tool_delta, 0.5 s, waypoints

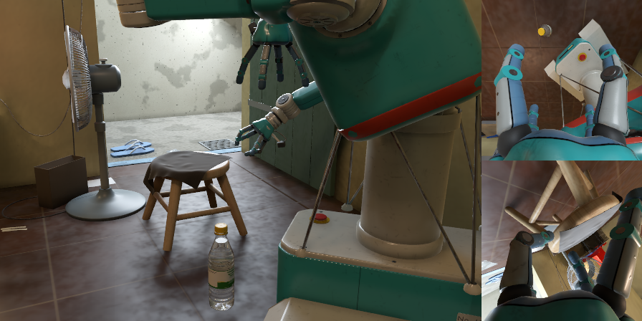R 9 400 1504, -74 65 -17, -64 -76 -16, 36, tips 0 -25 123, 96 0 109, 0 25 123, -95 0 110. L 67 109 975, 0 100 0, 33 0 94, 126, tips 0 73 123, 73 0 123, 0 -73 123, -73 0 123. Camera 670, 0 28 96, 100 -1 0

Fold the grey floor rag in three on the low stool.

R499505552489505496501t500500500i500500500m500500501r498500498 L500500500
